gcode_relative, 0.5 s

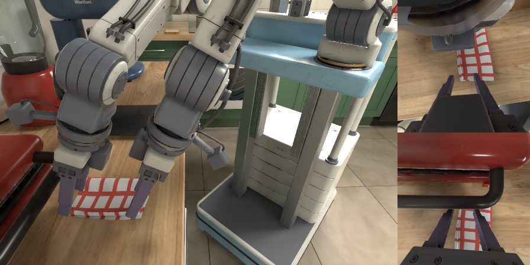R 905 -33 42, 25 -29 -92, -76 -65 0, 44. L 830 54 42, 28 -32 -90, -76 -65 0, 44. Camera 964 321 367, -62 -56 -55, -68 74 1

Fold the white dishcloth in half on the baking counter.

T1 G91 G1 X-33.1 Y-3.7 Z62.2 A3.9 B3.1 C0.2 S44.3
T2 G91 G1 X-50.7 Y17.0 Z62.5 A3.7 B3.1 C0.1 S44.4
